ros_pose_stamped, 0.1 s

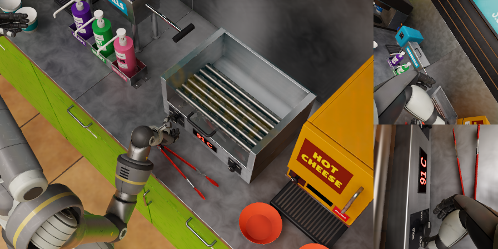R 629 -80 961, 80 50 -34, 0 -56 -83, 48, tips 13 9 105, 18 71 105, 3 69 105, -11 69 102, -23 72 92. L 346 145 1528, 65 -75 -9, -66 -63 41, 81, tips 13 10 103, 18 -89 104, 3 -89 105, -11 -90 102, -24 -88 86. Camera 70 -737 2446, 35 36 -87, 70 -71 -1
right_pose: {position: {x: 0.6287, y: -0.0799, z: 0.9607}, orientation: {x: -0.790, y: 0.208, z: -0.392, w: 0.422}}
right_gripper: {position: 0.0484}
right_thumb: {thumb_x: 0.0126, thumb_y: 0.0091, thumb_z: 0.1046}
right_index: {index_x: 0.0179, index_y: 0.0709, index_z: 0.1055}
right_middle: {middle_x: 0.0027, middle_y: 0.0692, middle_z: 0.1050}
right_ring: {ring_x: -0.0105, ring_y: 0.0687, ring_z: 0.1024}
right_little: {little_x: -0.0226, little_y: 0.0717, little_z: 0.0920}
left_pose: {position: {x: 0.3457, y: 0.1454, z: 1.5281}, orientation: {x: 0.722, y: -0.157, z: 0.541, w: 0.402}}
left_gripper: {position: 0.0806}
left_thumb: {thumb_x: 0.0126, thumb_y: 0.0103, thumb_z: 0.1033}
left_index: {index_x: 0.0178, index_y: -0.0890, index_z: 0.1043}
left_middle: {middle_x: 0.0033, middle_y: -0.0895, middle_z: 0.1053}
left_ring: {ring_x: -0.0106, ring_y: -0.0901, ring_z: 0.1021}
left_little: {little_x: -0.0236, little_y: -0.0879, little_z: 0.0857}

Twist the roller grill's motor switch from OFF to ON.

right_pose: {position: {x: 0.6213, y: -0.1018, z: 0.9755}, orientation: {x: -0.824, y: 0.176, z: -0.405, w: 0.354}}
right_gripper: {position: 0.0492}
right_thumb: {thumb_x: 0.0128, thumb_y: 0.0085, thumb_z: 0.1046}
right_index: {index_x: 0.0180, index_y: 0.0699, index_z: 0.1054}
right_middle: {middle_x: 0.0037, middle_y: 0.0702, middle_z: 0.1050}
right_ring: {ring_x: -0.0105, ring_y: 0.0706, ring_z: 0.1023}
right_little: {little_x: -0.0225, little_y: 0.0726, little_z: 0.0919}
left_pose: {position: {x: 0.3458, y: 0.1456, z: 1.5280}, orientation: {x: 0.722, y: -0.157, z: 0.541, w: 0.402}}
